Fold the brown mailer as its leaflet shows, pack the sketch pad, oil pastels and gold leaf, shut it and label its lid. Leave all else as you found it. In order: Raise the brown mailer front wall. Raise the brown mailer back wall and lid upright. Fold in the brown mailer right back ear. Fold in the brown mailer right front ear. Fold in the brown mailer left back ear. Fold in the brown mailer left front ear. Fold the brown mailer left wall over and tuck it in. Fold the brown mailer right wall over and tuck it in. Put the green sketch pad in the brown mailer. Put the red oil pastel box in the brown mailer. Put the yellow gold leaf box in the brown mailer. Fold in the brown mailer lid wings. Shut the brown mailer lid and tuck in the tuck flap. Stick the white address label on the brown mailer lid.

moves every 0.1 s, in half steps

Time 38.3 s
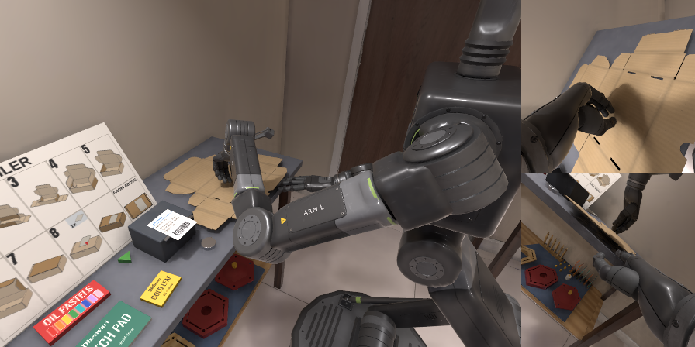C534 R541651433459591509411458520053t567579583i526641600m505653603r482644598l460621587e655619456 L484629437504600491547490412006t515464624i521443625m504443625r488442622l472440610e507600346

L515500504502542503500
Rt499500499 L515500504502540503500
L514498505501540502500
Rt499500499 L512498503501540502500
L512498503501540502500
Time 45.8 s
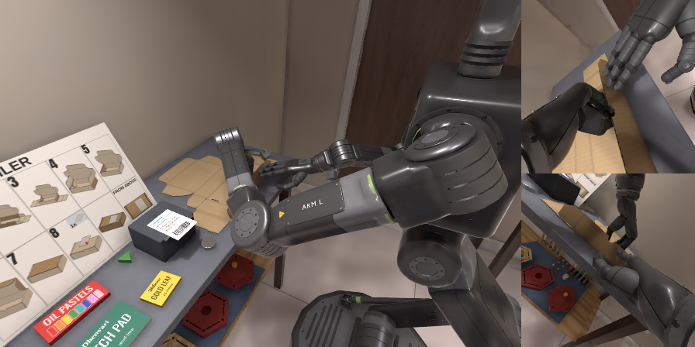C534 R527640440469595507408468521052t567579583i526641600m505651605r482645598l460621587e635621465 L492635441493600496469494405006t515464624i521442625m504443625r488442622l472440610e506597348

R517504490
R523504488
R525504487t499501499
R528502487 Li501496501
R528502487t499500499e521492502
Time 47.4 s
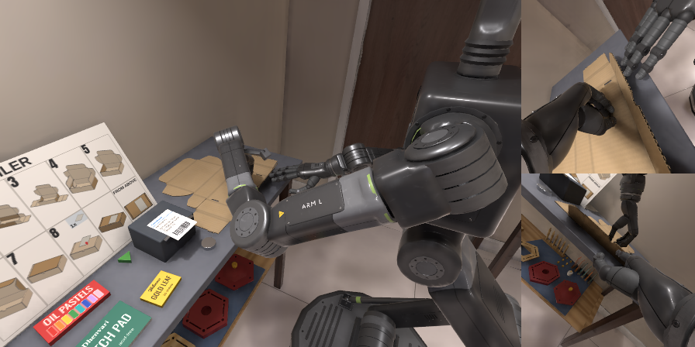C534 R537641436470595507407469521053t567579583i526641600m504653603r482645597l460621587e643620463 L492635441493600495469493405007t515464624i521441626m504443625r488442622l472440610e506597348

R496502491 L495486504500498500500
R497502490 L491486511i500501500
R497502492 L487492517i499502499
R497502492 L486496522500498500500i499502499
R497502492 L485498523
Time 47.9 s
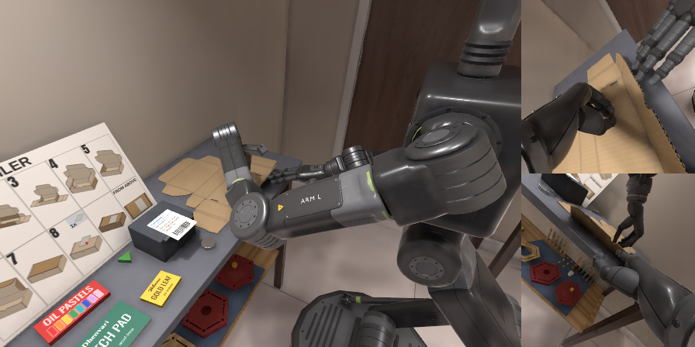C534 R536642434470595507407469521053t567579583i526641600m504653602r482645597l460621587e642621461 L490634444494600495470493405006t515464624i521442625m504443625r488442622l472440610e505595351

R497502490t499500499 L485498523i500501500
R499504488 L484500522500498500500
R499502488 L485498523501496502500
R497502490t499500499 L485500521
R496502491 L489506515
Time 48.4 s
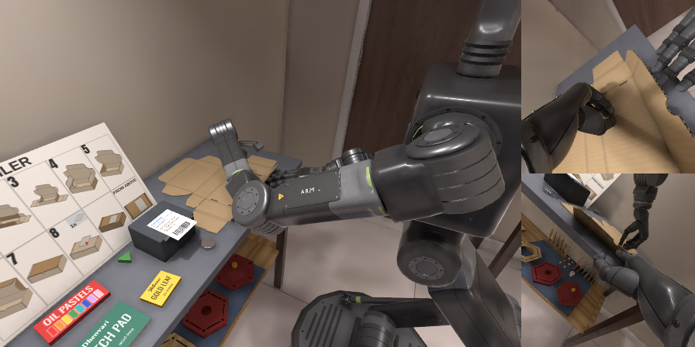C534 R535643432470595507407469521053t565579582i526641600m504653602r482645597l460621587e641622459 L486634450493600495473493404006t515464624i521443625m504443625r488442622l472440610e506592358

R496502491t501500501 L493514507
L497516502
R499500496 L500512500
Rt501500500 L500510497
Rt501500500 Li500498501
Li500497501
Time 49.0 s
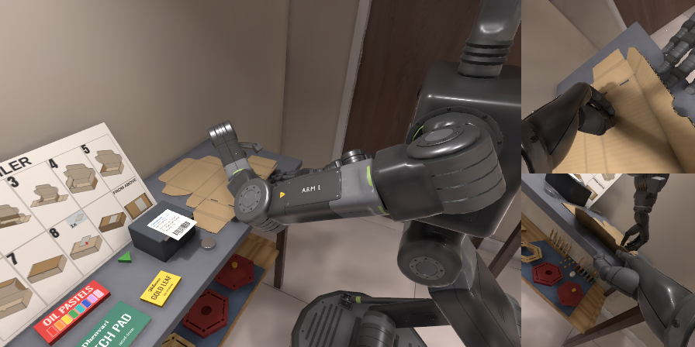C534 R535643431470595507407469521053t568579583i526641600m504653602r482645597l460621587e641623458 L485636451493600496473494404004t515464624i521446624m504443625r488442622l472440610e507592359

hold
Li501495501
R498498501500498500500 Li501495502
R494496505500496500500 Li501495502
R490494510500494500500 Li500494502
R487490512500492500500 L499508496497500500500
R485488513500492500500t499500500
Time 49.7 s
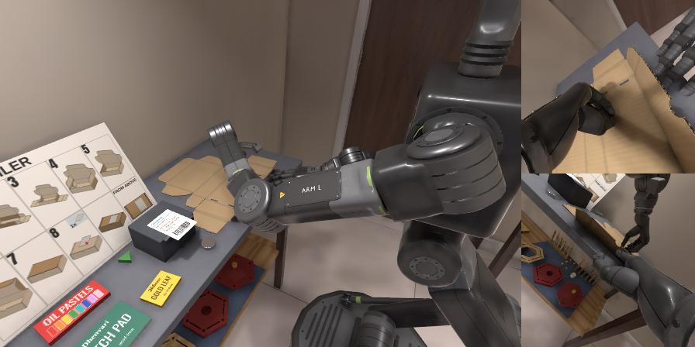C534 R534643432470595506407469518053t568579583i526641600m505653603r482645597l460621587e640622461 L485636451493600495473494404005t515464624i521445625m504443625r488442622l472440610e507592359

R481488511 Li501493502
R481490508
R483490507 Li501493503
R483490507499500498500t499500499 Li501492503
R480490507499500496500
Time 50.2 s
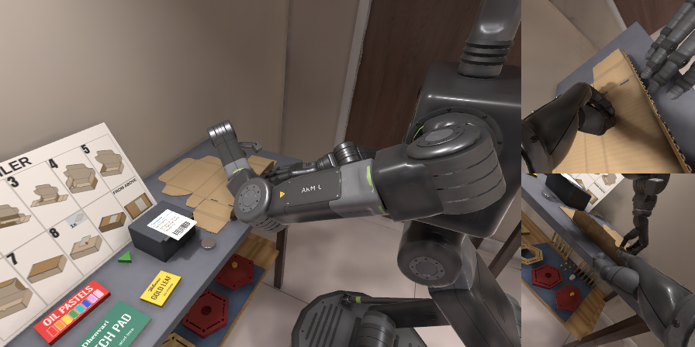C534 R530640434470595505406470516052t566579582i526641600m504651605r482645597l460621587e636621464 L485635451493600495473493404005t515464624i521445625m504443625r488442622l472440610e507592360

R480490507500500493500t499501499
R480490507499500491500 Li500491502
R481490508497500490500t501500501
R481490508498500487500 Li500491502
R481492508498500487500t501499501
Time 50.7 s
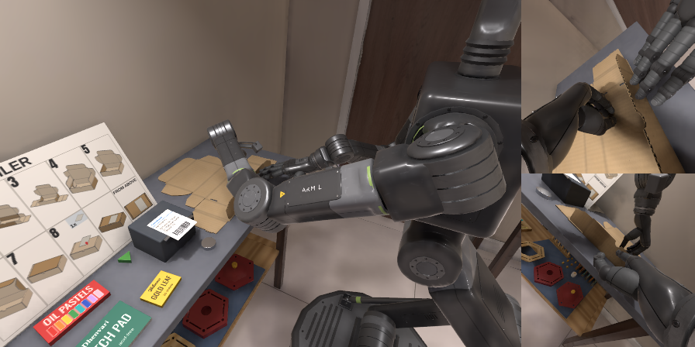C534 R526638436476597504404476516052t567579583i526641600m505651605r482645597l460621587e628621465 L485635451493600495473493404006t515464624i521444625m504443625r488442622l472440610e507592359

R480494510498500487500t501500501
R480498510498500487500 Li501492502
R481500508498500487500
R483502507498500487500
R483502507498500487500
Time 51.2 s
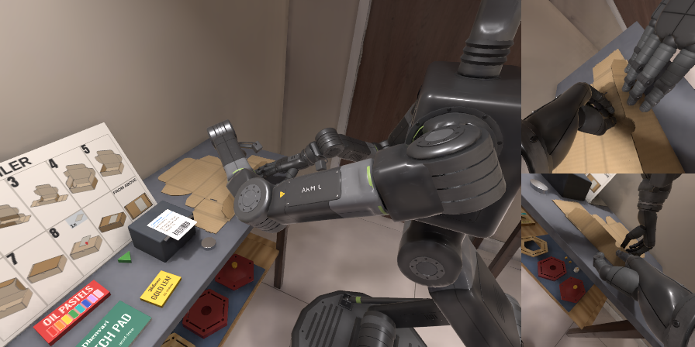C534 R522638438486599502402486517052t568579583i526641600m505651604r482645597l460621587e620621466 L485635451493600495473494404006t515464624i521443625m504443625r488442622l472440610e507592360

R486502508498500487500
R489502505499500488500
R492504503
hold
Rt500500499 Li501494502
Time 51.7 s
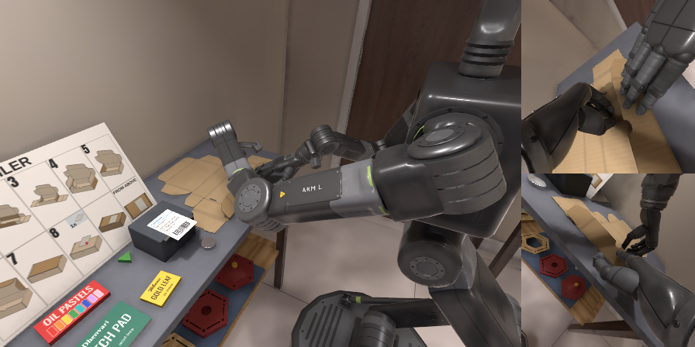C534 R521638438490600502402490516052t567579583i526641600m505653603r482645597l460621587e616620467 L485635451493600495473494404006t515464624i521442626m504443625r488442622l472440610e507592360

hold
Rt499500499 Li501495501
Li501495501
R496502501499500498500t499500500
R496500501500500503500t499500500
R502500496501502509500 Li500496501
R510500493502502513500t501499500
R519504489502500516500
